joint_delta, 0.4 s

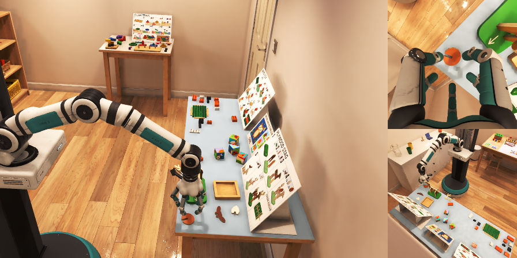R joints 4 58 63 0 59 3, 749 -49 84, 0 0 -100, 99 -12 0, 69, tips 0 -42 147, 43 -14 147, 24 33 146, -27 36 146, -41 -13 147. Torso joints 644. Base. Camera 744 -1016 1048, 1 85 -52, 100 2 5

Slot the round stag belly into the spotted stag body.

R500538498499464505500t500500500i500500500m500500500r500501500l500499500 B500500500
